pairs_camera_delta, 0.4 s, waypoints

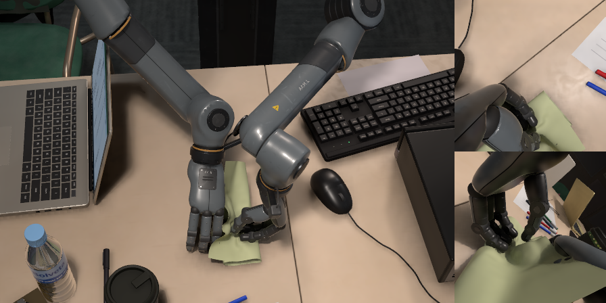R -40 136 1371, -16 62 77, 4 79 -62, 96, tips 17 -10 122, 29 106 123, 6 107 125, -18 107 121. L 25 152 1332, -74 45 49, -66 -39 -64, 11, tips 18 -36 121, 25 -62 123, 6 -65 123, -14 -63 121. Camera 1202, 0 -59 -81

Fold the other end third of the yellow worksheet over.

R: position x=-1 y=+2 z=+1 rotation rx=-0.4 ry=+0.0 rz=+0.0 grip=-1 thumb thumb_x=+0 thumb_y=+2 thumb_z=+0 index index_x=+0 index_y=+1 index_z=+0 middle middle_x=+0 middle_y=+0 middle_z=+0 ring ring_x=+0 ring_y=+0 ring_z=+0 | L: position x=+0 y=+1 z=+1 rotation rx=-0.1 ry=-0.2 rz=+0.1 grip=+16 thumb thumb_x=-1 thumb_y=+11 thumb_z=+3 index index_x=+1 index_y=-6 index_z=+2 middle middle_x=+0 middle_y=-3 middle_z=+2 ring ring_x=-1 ring_y=-9 ring_z=+0
